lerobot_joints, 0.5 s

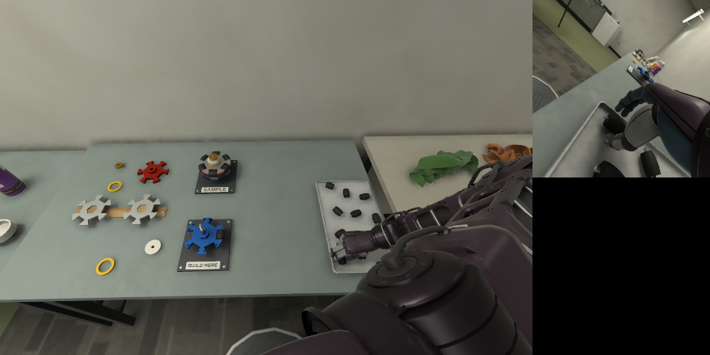R joints 25 84 -100 85 16 46 18, 214 -362 26, 12 24 -96, 44 86 26, 37, tips 13 14 105, 20 64 106, 6 64 105, -8 34 55, -18 33 50. Torso joints 753. Base. Head -31 50. Camera 116 -43 690, 55 -33 -77, -51 -86 0
{"j1.pos": 24.8, "j2.pos": 83.5, "j3.pos": -99.6, "j4.pos": 84.5, "j5.pos": 16.4, "j6.pos": 45.8, "j7.pos": 18.4, "grip.pos": 46, "thumb_x.pos": 12.8, "thumb_y.pos": 14.4, "thumb_z.pos": 104.5, "index_x.pos": 20.2, "index_y.pos": 64.1, "index_z.pos": 105.7, "middle_x.pos": 5.9, "middle_y.pos": 63.5, "middle_z.pos": 104.8, "ring_x.pos": -8.4, "ring_y.pos": 34.3, "ring_z.pos": 55.3, "little_x.pos": -18.0, "little_y.pos": 32.9, "little_z.pos": 50.0, "t1.pos": 753.3, "forward.pos": 0.0, "left.pos": 0.0, "turn_left.pos": 0.0, "pan.pos": -30.7, "tilt.pos": 50.1}

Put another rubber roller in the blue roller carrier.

{"j1.pos": 24.4, "j2.pos": 82.8, "j3.pos": -99.6, "j4.pos": 83.7, "j5.pos": 16.8, "j6.pos": 45.8, "j7.pos": 18.0, "grip.pos": 46, "thumb_x.pos": 13.0, "thumb_y.pos": 13.9, "thumb_z.pos": 104.6, "index_x.pos": 20.2, "index_y.pos": 64.8, "index_z.pos": 105.7, "middle_x.pos": 5.8, "middle_y.pos": 64.3, "middle_z.pos": 104.8, "ring_x.pos": -8.5, "ring_y.pos": 34.3, "ring_z.pos": 55.4, "little_x.pos": -17.4, "little_y.pos": 33.0, "little_z.pos": 49.2, "t1.pos": 753.3, "forward.pos": 0.0, "left.pos": 0.2, "turn_left.pos": 0.0, "pan.pos": -30.7, "tilt.pos": 50.1}
